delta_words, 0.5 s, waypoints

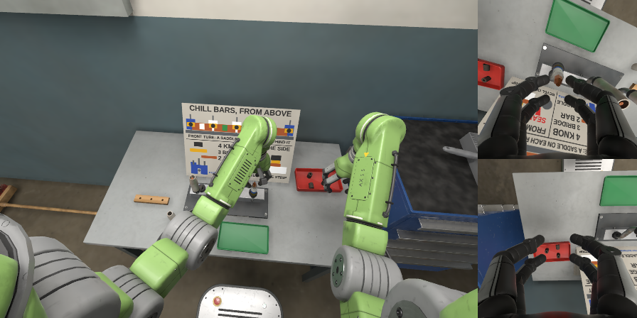R 316 622 332, 0 100 0, -100 0 8, 39, tips 18 -27 146, 18 28 146, -18 28 147, -18 -27 146. L 51 679 385, 0 100 0, -97 0 -23, 24, tips 18 20 147, 18 -20 147, -18 -20 146, -18 20 146. Base. Head 5 55. Camera 1663, 0 82 57, 100 0 0

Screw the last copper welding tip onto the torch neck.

R right 0 close 1t500501500i500500500m500500500r500500500 L left 10 up 1 near 4 ccw 35 open 1i500501500m500500500r500500500 B500500500 E500500
